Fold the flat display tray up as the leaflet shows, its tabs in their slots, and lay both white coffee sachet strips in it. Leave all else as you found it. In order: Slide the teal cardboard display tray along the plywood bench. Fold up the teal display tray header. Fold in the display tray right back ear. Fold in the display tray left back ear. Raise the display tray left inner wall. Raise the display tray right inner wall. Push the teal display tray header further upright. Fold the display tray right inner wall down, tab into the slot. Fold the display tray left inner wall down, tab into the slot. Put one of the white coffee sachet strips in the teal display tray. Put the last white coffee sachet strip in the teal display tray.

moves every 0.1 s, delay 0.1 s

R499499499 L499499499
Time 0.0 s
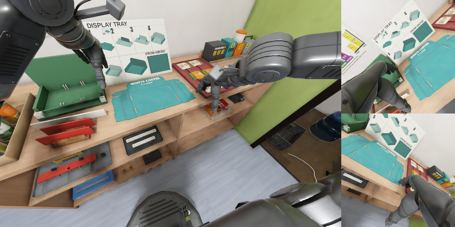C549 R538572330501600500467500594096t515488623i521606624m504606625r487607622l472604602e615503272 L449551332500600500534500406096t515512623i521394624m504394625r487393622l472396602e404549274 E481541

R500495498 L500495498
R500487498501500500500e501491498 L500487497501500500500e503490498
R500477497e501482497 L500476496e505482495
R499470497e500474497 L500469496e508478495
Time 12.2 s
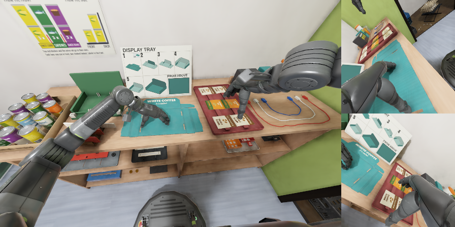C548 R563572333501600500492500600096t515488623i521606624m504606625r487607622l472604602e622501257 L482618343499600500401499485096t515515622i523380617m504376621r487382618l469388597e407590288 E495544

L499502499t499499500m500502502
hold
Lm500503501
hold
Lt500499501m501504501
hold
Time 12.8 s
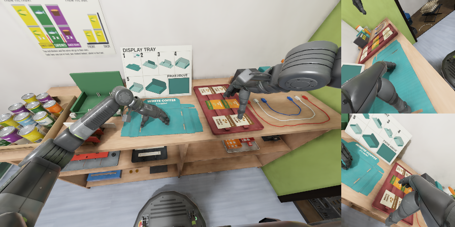C548 R563572333501600500492500600096t515488623i521606624m504606625r487607622l472604602e622501257 L482618343499600500401499485096t514515622i523380617m504376622r487382618l469388597e406590288 E495544

hold
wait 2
L499502498
L499502496
L500502495
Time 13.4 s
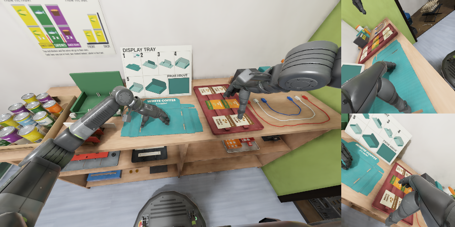C548 R563572333501600500492500600096t515488623i521606624m504606625r487607622l472604602e622501257 L482618343499600500401499484096t514515622i523380617m504377622r487382618l469388597e406590288 E495544

L500502493
L501502492m501500500
L501502491m501499500
L501502490m502499500
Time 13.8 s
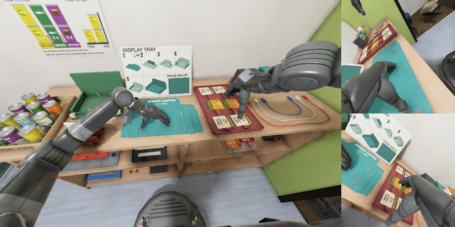C548 R563572333501600500492500600096t515488623i521606624m504606625r487607622l472604602e622501257 L482618340499600500401499484096t514514622i523380617m503376621r487382618l469388597e406590287 E495544

L501502490
L501502490m503501501
L501502490m502502502
L501502490m502503502
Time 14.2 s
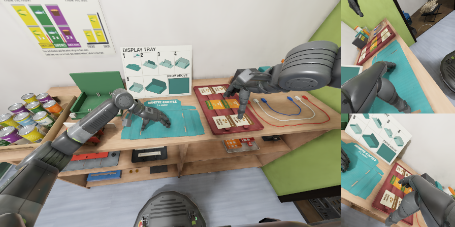C548 R563572333501600500492500600096t515488623i521606624m504606625r487607622l472604602e622501257 L483618337499600500401499484096t514514622i523380617m505375622r487382618l469388597e405591286 E495544

L501503490
L501503491
L501503492
L501502492m499502500
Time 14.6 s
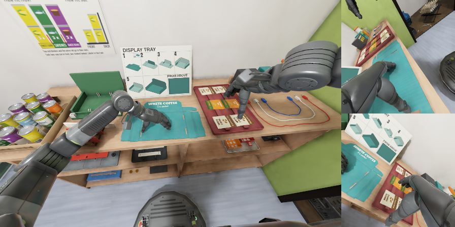C548 R563572333501600500492500600096t515488623i521606624m504606625r487607622l472604602e622501257 L484618335499600500401499484096t514514622i523380617m505376622r487382618l469388597e404591285 E495544

L500502493m498501499
L500502494m498501499
L500502495m499502500
L500502496m501503501
